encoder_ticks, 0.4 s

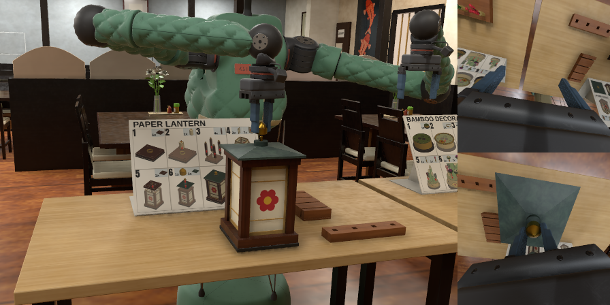R joints 100 45 -100 100 -84 85 -146, 806 -215 296, 0 0 -100, 34 -94 0, 28. L joints 64 57 -46 115 86 -115 52, 687 346 366, 0 0 -100, 0 -100 0, 110. Torso joints 692. Base. Camera 1858 -632 473, -93 30 -21, 30 95 3
3185,2560,908,3188,1090,3017,389,28,2781,2691,1525,3358,3025,734,2641,110,692,0,0,2048

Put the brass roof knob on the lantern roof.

3178,2560,906,3189,1084,3011,391,0,2781,2691,1525,3358,3025,734,2641,110,692,0,0,2048
